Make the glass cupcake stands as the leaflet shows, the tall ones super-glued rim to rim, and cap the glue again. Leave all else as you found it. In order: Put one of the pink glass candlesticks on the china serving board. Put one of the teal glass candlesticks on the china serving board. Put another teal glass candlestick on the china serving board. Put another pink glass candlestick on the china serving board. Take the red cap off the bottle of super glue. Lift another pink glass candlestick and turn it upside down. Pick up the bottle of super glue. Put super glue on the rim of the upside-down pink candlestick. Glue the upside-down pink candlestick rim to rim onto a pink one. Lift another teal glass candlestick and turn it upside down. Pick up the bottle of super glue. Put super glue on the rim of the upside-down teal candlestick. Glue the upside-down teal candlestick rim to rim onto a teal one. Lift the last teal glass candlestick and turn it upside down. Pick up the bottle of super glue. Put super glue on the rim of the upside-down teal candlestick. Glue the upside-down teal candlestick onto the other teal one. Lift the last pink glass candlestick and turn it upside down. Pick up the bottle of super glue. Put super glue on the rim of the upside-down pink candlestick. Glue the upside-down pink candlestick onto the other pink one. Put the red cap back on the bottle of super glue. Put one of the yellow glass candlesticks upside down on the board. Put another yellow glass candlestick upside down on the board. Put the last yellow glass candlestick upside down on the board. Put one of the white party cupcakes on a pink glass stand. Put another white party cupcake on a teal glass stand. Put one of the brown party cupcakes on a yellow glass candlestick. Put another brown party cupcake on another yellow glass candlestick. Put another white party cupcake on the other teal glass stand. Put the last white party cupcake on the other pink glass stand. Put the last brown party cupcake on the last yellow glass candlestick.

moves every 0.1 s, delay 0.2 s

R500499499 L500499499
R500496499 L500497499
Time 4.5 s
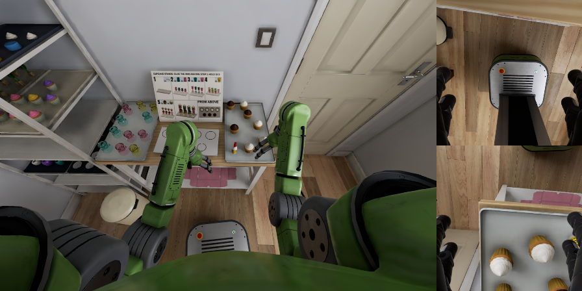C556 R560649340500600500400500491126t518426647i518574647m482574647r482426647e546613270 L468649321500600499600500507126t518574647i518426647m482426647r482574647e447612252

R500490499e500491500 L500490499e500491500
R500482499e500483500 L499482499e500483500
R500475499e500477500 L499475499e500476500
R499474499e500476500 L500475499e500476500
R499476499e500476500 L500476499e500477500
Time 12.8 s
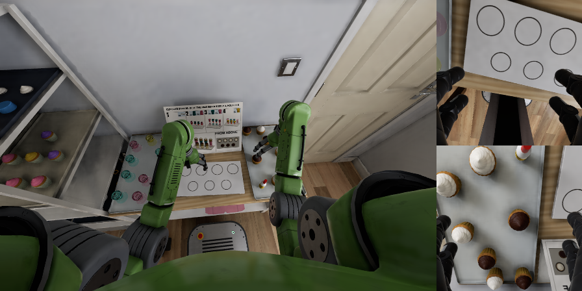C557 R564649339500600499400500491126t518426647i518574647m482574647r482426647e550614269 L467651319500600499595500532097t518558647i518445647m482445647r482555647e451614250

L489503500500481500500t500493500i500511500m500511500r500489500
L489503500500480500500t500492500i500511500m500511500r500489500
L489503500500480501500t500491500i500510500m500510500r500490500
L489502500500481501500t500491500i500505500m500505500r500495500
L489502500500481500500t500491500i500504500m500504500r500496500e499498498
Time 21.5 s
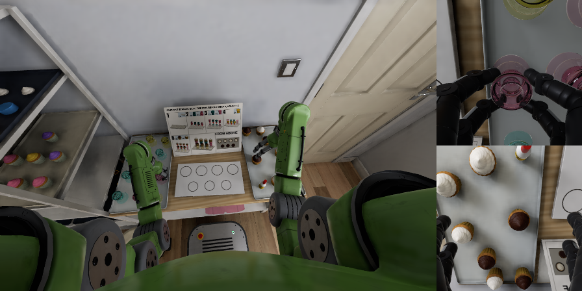C557 R564649336500600499401500490126t518426647i518574647m482574647r482426647e551614265 L423684319501600501400501492023t519522646i518484646m482488648r482518647e446641249

L500489499
L501484499500500501500m500516493
L502479500
L504477500t499490497i500514495m500518492r500484494
L511480501t499489497i500516494m500519491r500482493
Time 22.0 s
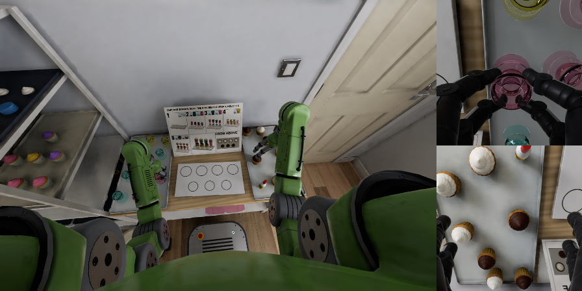C557 R564649336500600499401500490126t518426647i518574647m482574647r482426647e551614265 L423678319500600501400500492022t519521646i518484646m482490647r482517646e446639250

L521485502t499488496i500518493m500521490r500480492
L532491505m500521489
L542495507
L549497508
L553498507
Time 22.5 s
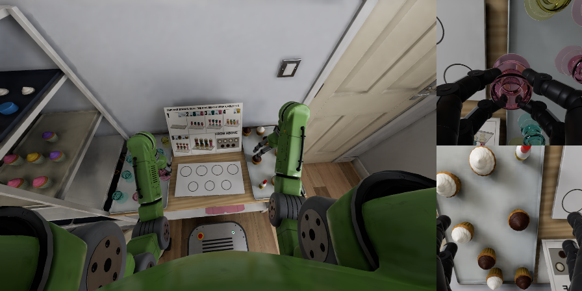C557 R564649336500600499401500490126t518426647i518574647m482574647r482426647e551614265 L436671322499600501400499492021t519521646i518484646m482490647r482517646e448636251

L554500507
L554500508
L552500508
L552499508
L553499506
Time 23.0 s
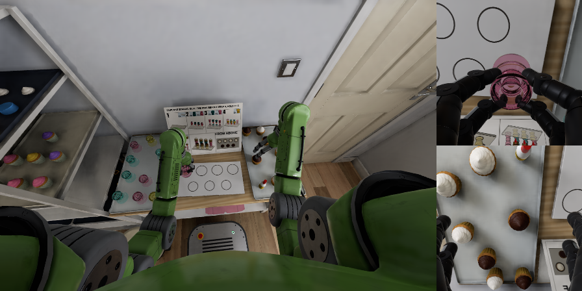C557 R564649336500600499401500490126t518426647i518574647m482574647r482426647e551614265 L464671326499600501400499492021t519521646i518484646m482490647r482517646e453635255

L554498506
L554498506
L554498507
L553499507
L552500507
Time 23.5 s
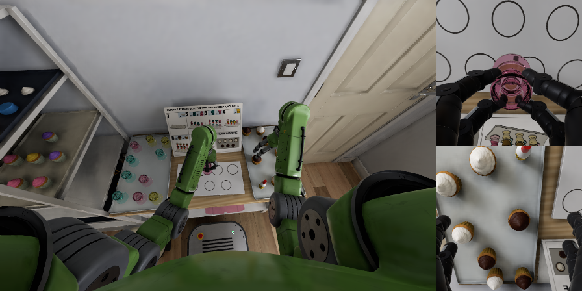C557 R564649336500600499401500490126t518426647i518574647m482574647r482426647e551614265 L492671330499600501400499492021t519521646i518484646m482490647r482517646e462635264

L549500506
L545500505
L535503504
L525507503
L513510502
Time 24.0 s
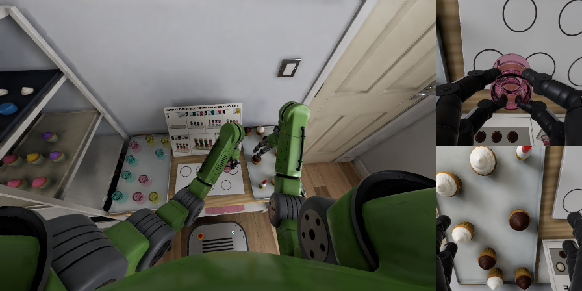C557 R564650336500600499401500490126t518426647i518574647m482574647r482426647e551614265 L517673333499600500400499492021t519521646i518484646m482490647r482517646e474631272

L505511501
L500509500
L498505500
L498501500
Le500492500
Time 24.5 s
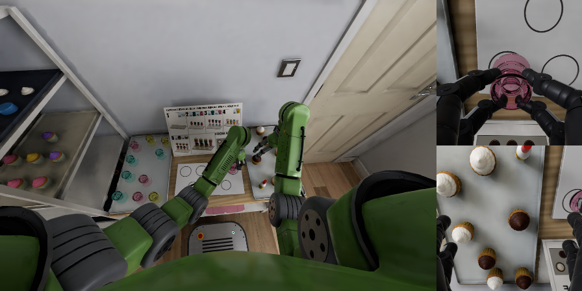C557 R564650336500600499401500490126t518426647i518574647m482574647r482426647e551614265 L521678334499600501400499492021t519521646i518484646m482490647r482517646e476631273

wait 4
Li501518492m501520490r501481492
L498498499
hold
L499499499
hold
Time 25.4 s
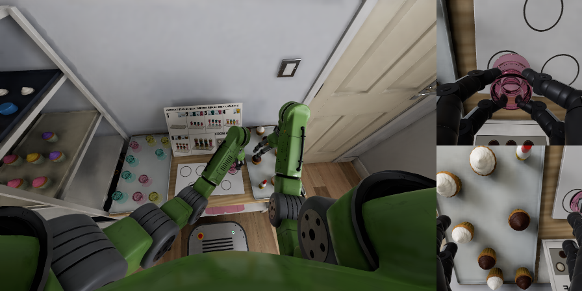C557 R564650336500600499401500490126t518426647i518574647m482574647r482426647e551614265 L520678334500600501400500492021t519521646i518484646m482490647r482517646e475631273

hold
L500499499501500500500
L501500498503500499500
L502501497504500499500
L502502497505500499500
L502501498505500499500
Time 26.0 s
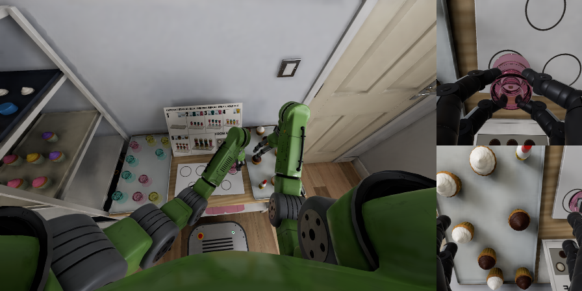C557 R564650336500600499401500490126t518426647i518574647m482574647r482426647e551614265 L521679334500600504400501492021t519521646i518484646m482490647r482517646e475632271

L501502498
L500502499i501519492m501520490r501481492
L499503500
L499502500
L499502499
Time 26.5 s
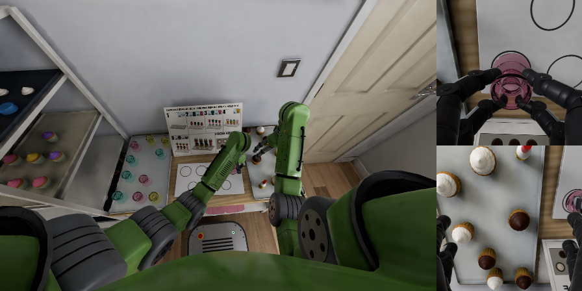C557 R564650336500600499401500490126t518426647i518574647m482574647r482426647e551614265 L522680334501600508400502492021t519521646i518484646m482490647r482517646e474633269

L500502499
L500502498i501519492m501520491r501481492
L499501498i501519492m501520491r501481492
Li501519492m501520491r501481492
L499499499i501519492m501520490r501481492
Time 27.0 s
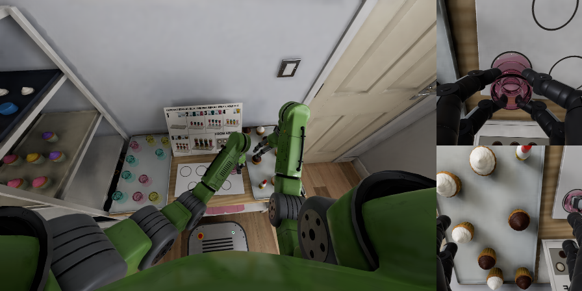C557 R564650336500600499401500490126t518426647i518574647m482574647r482426647e551614265 L522681334501600508400502492021t519520646i518484646m482490647r482517646e474634269

Li501519492m501520490r501481492
Li501519491m501519490r501481492
Li501519491m501519490r501481492
Li501519491m501519490r501481492
Li501519492m501519491r501481492
Lt499490497i501517493m501518492r501483493
Lt500495498i501508497m501508496r501492497
Lt500501500i500499500m500499500r500501500
hold
Lt500502500i500498500m500498500r500502500
Lt500502500i500498500m500498500r500503500
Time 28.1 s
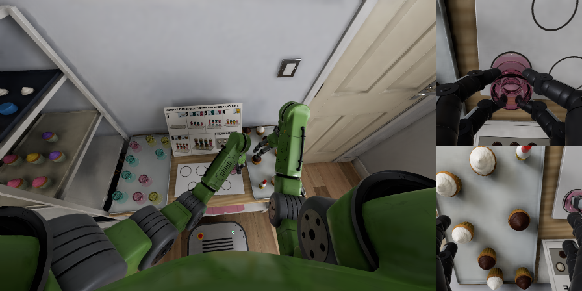C557 R564650336500600499401500490126t518426647i518574647m482574647r482426647e551614265 L522681334501600508400502492023t519522646i518483646m482489648r482518646e474634269

Lt500504500i500496500m500496500r500505500
Lt499512501i500488500m500485499r500512500
Lt499515501i500484501m500473498r500515500
Lt499511501m500477498
Lt500503500m500488499
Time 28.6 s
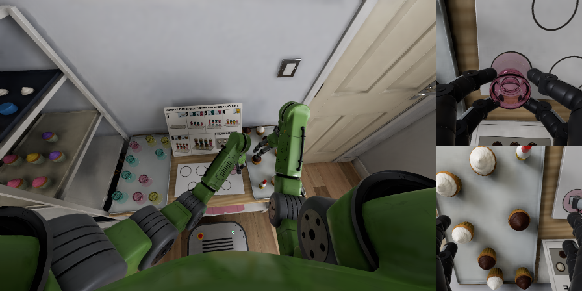C557 R564650336500600499401500490126t518426647i518574647m482574647r482426647e551614265 L522681334501600508400502492044t519533646i518473646m482476647r482528647e474634269

Lt500498500i500497500m500498500
hold
Lm500502501
Lm500501500
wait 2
L499497499
L499493499
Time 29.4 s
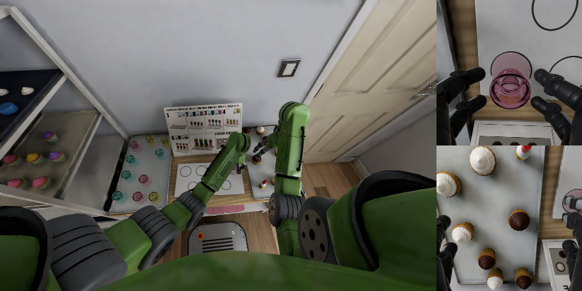C557 R564650336500600499401500490126t518426647i518574647m482574647r482426647e551614265 L522681334501600508400502492054t518535647i518465647m482465646r482535646e474634269

L499488499
L498484499
L494482499
L487482499
L476484498499500500500
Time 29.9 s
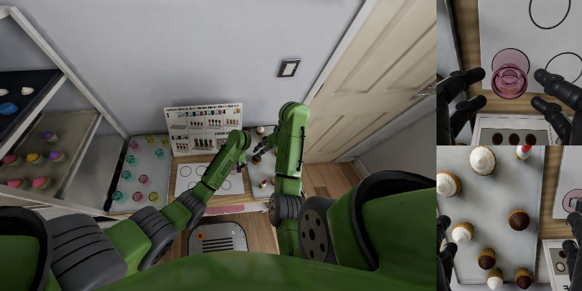C557 R564650336500600499401500490126t518426647i518574647m482574647r482426647e551614265 L521675334501600508400502492054t518535647i518465647m482465646r482535646e474633270

L465487496498500500500
L456489497497500501500
L450491498497500501500
L446494498497500501500
L445495497497500501500
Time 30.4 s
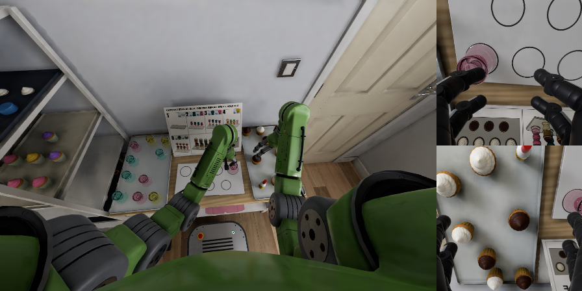C557 R564650336500600499401500490126t518426647i518574647m482574647r482426647e551614265 L500668333502600505400502492054t518535647i518465647m482465646r482535646e466634267

L446496497497500501500
L446496497
L447498497498500502500
L448500497
L448501497
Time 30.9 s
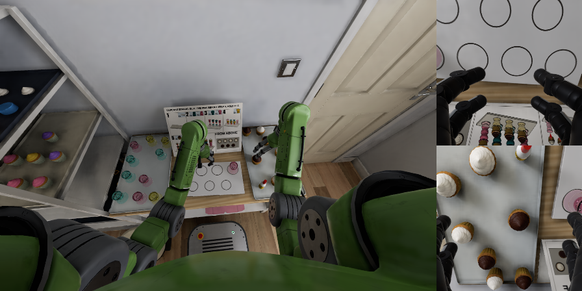C557 R564649336500600499401500490126t518426647i518574647m482574647r482426647e551614265 L472666331501600501400501492054t518535647i518465647m482465646r482535646e456632262

L448501496
L448500496
L449500497
L453501504
L456502512
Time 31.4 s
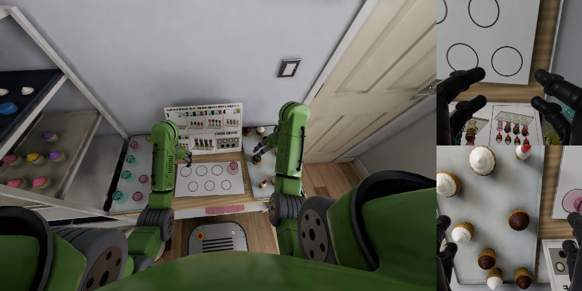C557 R564649336500600499401500490126t518426647i518574647m482574647r482426647e551614265 L448667330501600501400501492054t518535647i518465647m482465646r482535646e449631258

L461501521
L465501527
L468500531
L469500532
L472501530
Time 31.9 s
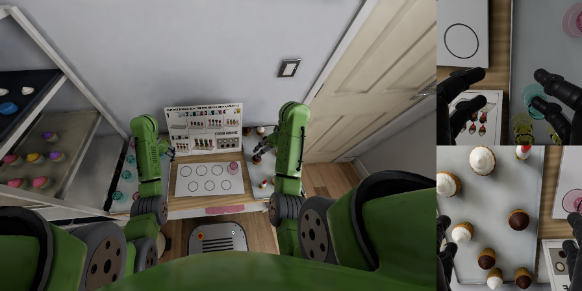C557 R564650336500600499401500490126t518426647i518574647m482574647r482426647e551614265 L426668343500600500400500492054t518535647i518465647m482465646r482535646e442628271

L475503527
L481507522
L486510516
L493513509
L497513504
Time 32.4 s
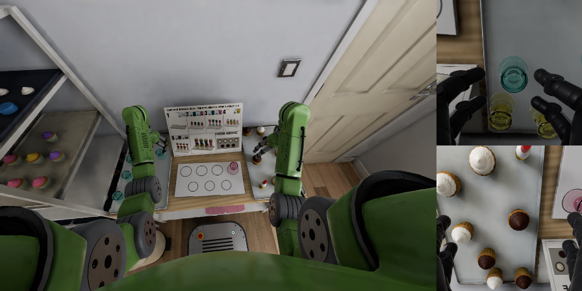C557 R564649336500600499401500490126t518426647i518574647m482574647r482426647e551614265 L415671354500600500400500492054t518535647i518465647m482465646r482535646e436624283

L500510501
L501506500
hold
hold
L500499499
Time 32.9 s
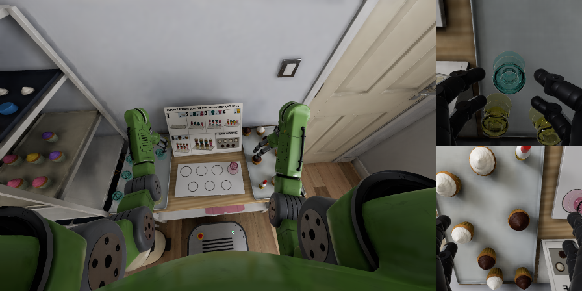C557 R564649336500600499401500490126t518426647i518574647m482574647r482426647e551614265 L414676356500600501400500492054t518535647i518465647m482465646r482535646e436625283

hold
hold
hold
L501499498
hold
L501499499
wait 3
L500501499
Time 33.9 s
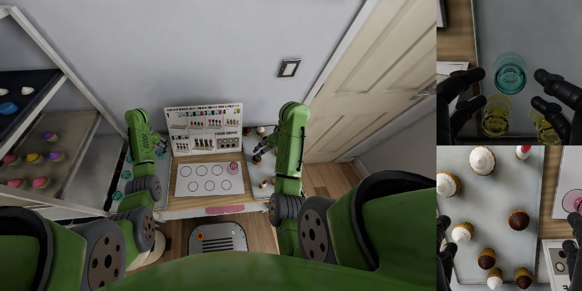C557 R564649336500600499401500490126t518426647i518574647m482574647r482426647e551614265 L415676356500600501400500492054t518535647i518465647m482465646r482535646e436625283

L500502499
L500504499
L500507499
L500511499
L500512499
L500510500
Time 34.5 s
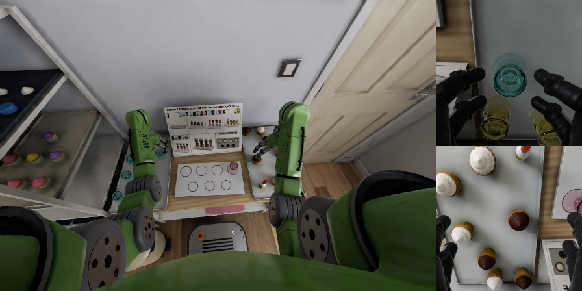C557 R564649336500600499401500490126t518426647i518574647m482574647r482426647e551614265 L415679356500600501400500492054t518535647i518465647m482465646r482535646e436626283

L501509500
L500505500
L500502499
hold
hold
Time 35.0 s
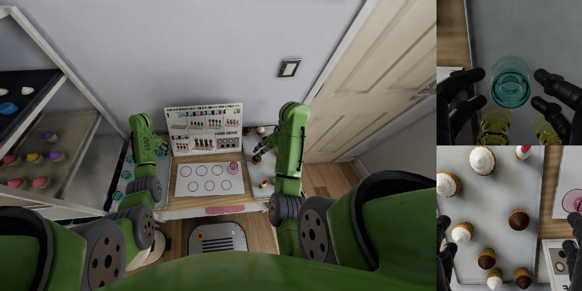C557 R564649336500600499401500490126t518426647i518574647m482574647r482426647e551614265 L415683356500600501400500492054t518535647i518465647m482465646r482535646e436627283

hold
Lt500495500i500505500m500505500r500495500
hold
Lt500495500i500505500r500495500
Lt500495500i500506500m500505500r500495500
Lt500495500i500506500m500505500r500495500
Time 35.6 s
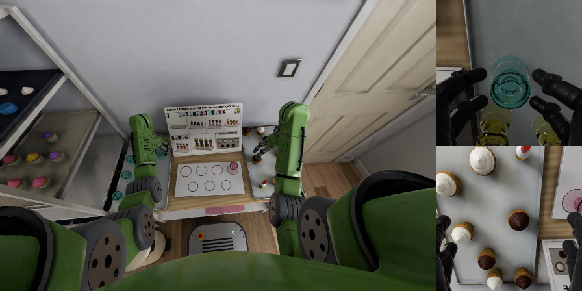C557 R564649336500600499401500490126t518426647i518574647m482574647r482426647e551614265 L415684356500600501400500492046t518531647i518469647m482468646r482532647e436627282

Lt500495500i500506500m500505500r500495500
Lt500495500i500506500m500505500r500495500
Lt500495500i500506500m500505500r500495500
Lt500495500i500506500m500505500r500495500
Lt500500499i500506500m500505500r500495500
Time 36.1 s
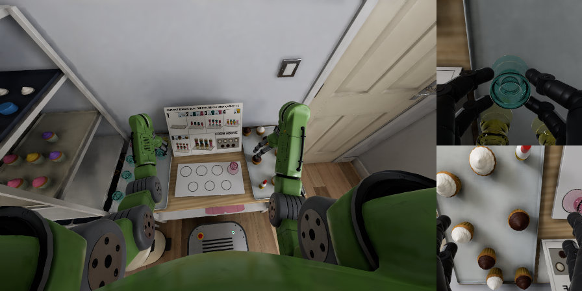C557 R564649336500600499401500490126t518426647i518574647m482574647r482426647e551614265 L415684356500600501400500492031t518524647i518477647m482475646r482525647e436627282

Lt500501500i500501500m500505500r500495500
Lm500505500r500495500
Lm500505500r500495500
Lm500505500r500495500
Lm500505500r500499500
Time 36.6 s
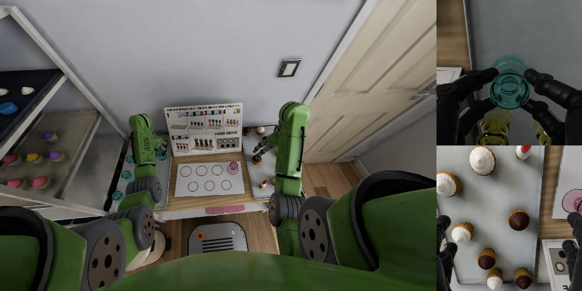C557 R564649336500600499401500490126t518426647i518574647m482574647r482426647e551614265 L415684356500600501400500492027t518523647i518480647m482482647r482518647e436627282

Lt500499500i500502500m500501500r500499500
Lt500494498i500510497m500508497r500492497
Lt500488496i500517493m500515493r500484493
Lt500487495i500518492m500517492r500482492
L500499499t500491497i500514495m500512495r500487495
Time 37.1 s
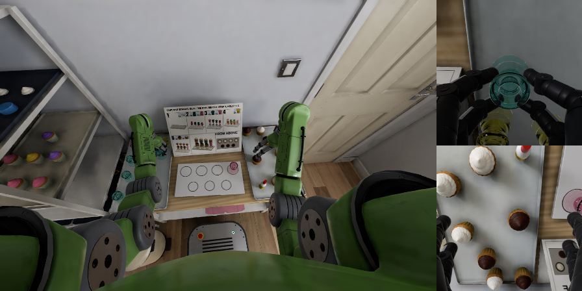C557 R564649336500600499401500490126t518426647i518574647m482574647r482426647e551614265 L415684356500600501400500492024t518522646i518482647m482485646r482515647e436627282

hold
hold
hold
L500497499
L500494498
L501489496
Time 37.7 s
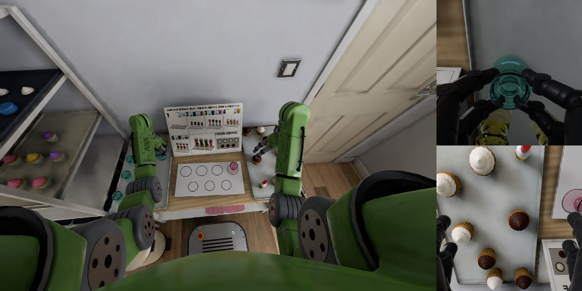C557 R564649336500600499401500490126t518426647i518574647m482574647r482426647e551614265 L415684356500600501400500492022t519520646i518482646m482486646r482514646e436627282

L501485495
L502481494
L503480493t500491497i500517494m500513495r500485494
L507481490t500490497i500519493m500515494r500483493
L513484486t500488496i500521491m500517493r500481492
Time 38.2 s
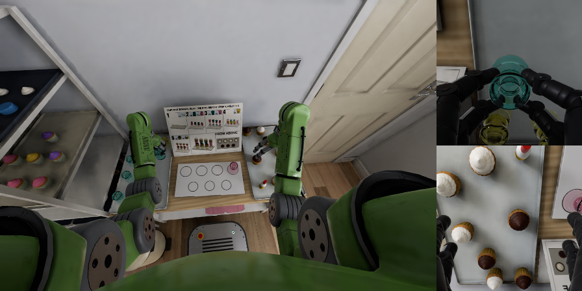C557 R564649336500600499401500490126t518426647i518574647m482574647r482426647e551614265 L415677354500600501400500492022t519520646i518482646m482486646r482514646e437627281

L521488481
L529491477t499489496i500520492m500516493
L535495473
L539497473
L542499476
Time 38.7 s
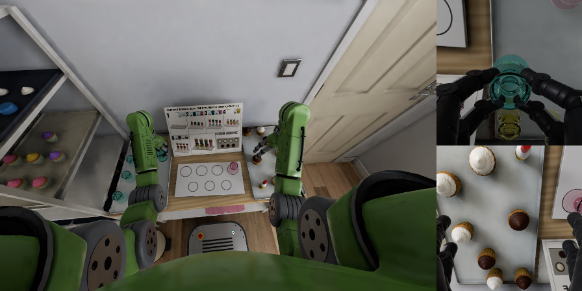C557 R564649336500600499401500490126t518426647i518574647m482574647r482426647e552614265 L427670344499600502400500492021t519519646i518482646m482487646r482514646e442630271

L544499482
L547500488
L550500492
L552499494
L553499495
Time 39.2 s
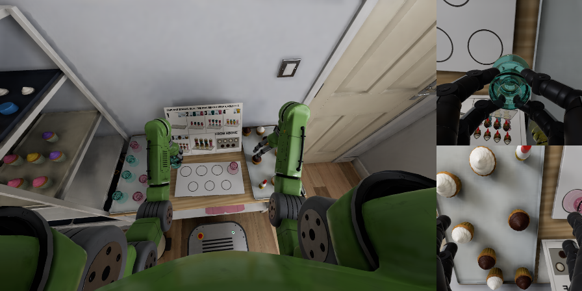C557 R564649336500600499401500490126t518426647i518574647m482574647r482426647e551614265 L451670336499600501400499492021t519519646i518482646m482487646r482514646e450633263

L552499496
L550499496
L550499497
L551500498
L548501497
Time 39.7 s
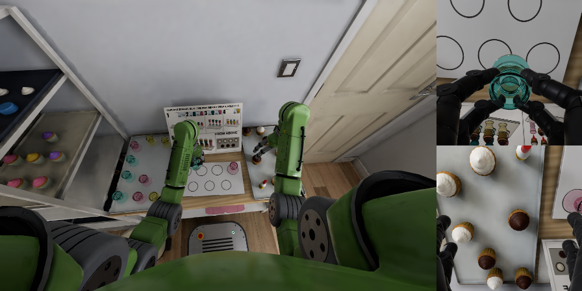C557 R564649336500600499401500490126t518426647i518574647m482574647r482426647e551614265 L475670334499600501400499492021t519519646i518482646m482487646r482514646e458633265

L542502496
L533505496
L523509497
L511511498
L503511499
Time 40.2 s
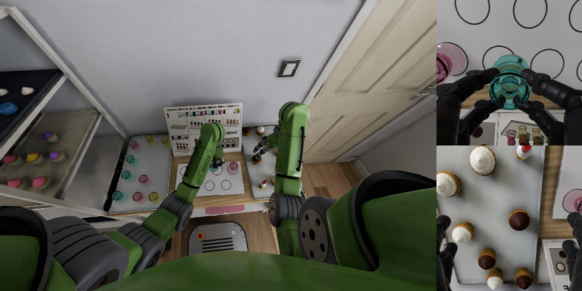C557 R564650336500600499401500490126t518426647i518574647m482574647r482426647e551614265 L497673333499600501400499492021t519519646i518482646m482487646r482514646e465633267

L500508499
L499505499
L499502499
hold
hold
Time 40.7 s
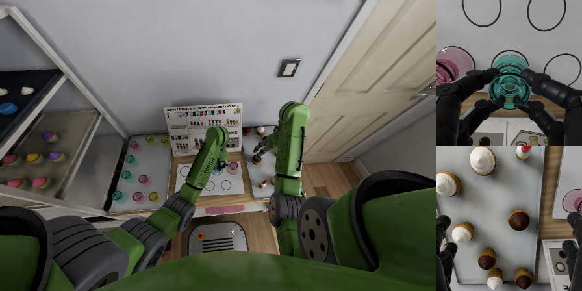C557 R564650336500600499401500490126t518426647i518574647m482574647r482426647e551614265 L499678333500600501400500492021t519519646i518482646m482487646r482514646e465635267

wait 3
L499499499
hold
hold
L499499498500500499500
L498500498
L497502498501500498500
L497503498502500497500
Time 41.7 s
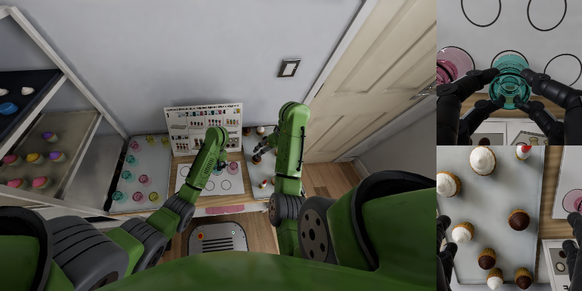C557 R564650336500600499401500490126t518426647i518574647m482574647r482426647e551614265 L499678333500600501400501492021t519519646i518482646m482487646r482514646e464635266

L498503498502500497500
L498503498502500498500
L499503498
L499503499
L499503499
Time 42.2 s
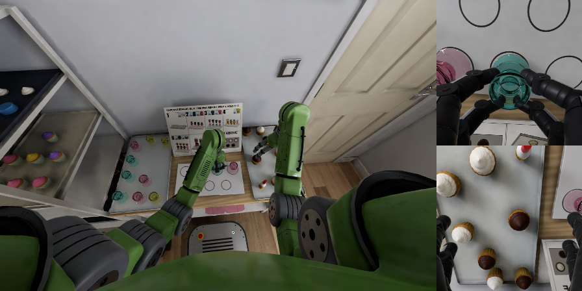C557 R564650336500600499401500490126t518426647i518574647m482574647r482426647e551614265 L498680333504600504400504492021t519519646i518482646m482487646r482514646e463637264

L499502499
L499502498
L499502498
L499502499
L499499499
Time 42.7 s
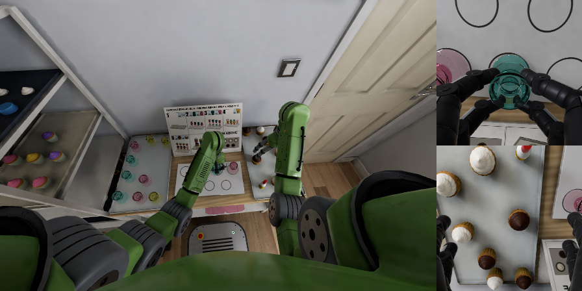C557 R564650336500600499401500490126t518426647i518574647m482574647r482426647e551614265 L498681332504600504400505492021t519519645i518482646m482487646r482514646e462637263

hold
hold
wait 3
Li500519492r500482492
Lt500497498i500510495m500506496r500492496
Lt500508500i500494499m500489500r500509500
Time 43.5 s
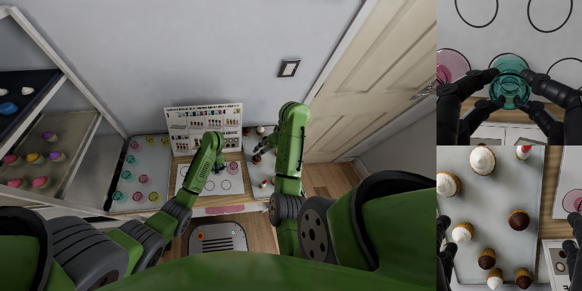C557 R564650336500600499401500490126t518426647i518574647m482574647r482426647e551614265 L498681333504600504400505492021t519519645i518482646m482487646r482514646e462637263

Lt500515501i500484500m500479501r500520501
Lt500516501i500482501m500476501r500522501
Lt500510501i500483501m500479501
Li500493500m500492500r500507500
Li500499500m500499500r500501500
